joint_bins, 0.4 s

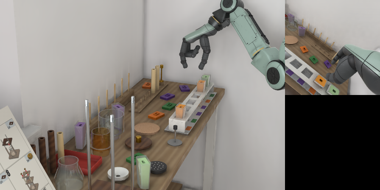R joints -10 14 114 31 -102 -32, 533 209 149, -8 7 -99, 53 85 2, 24, tips 20 26 149, 20 86 150, 8 52 89, -13 48 80. Torso joints 653. Base. Camera -1054 955 681, 88 -30 -35, -32 -95 1

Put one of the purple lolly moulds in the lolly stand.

97 128 128 124 133 125 53 128 128 128 128 128 128 128 128 128 128 128 128 128 128 128 128
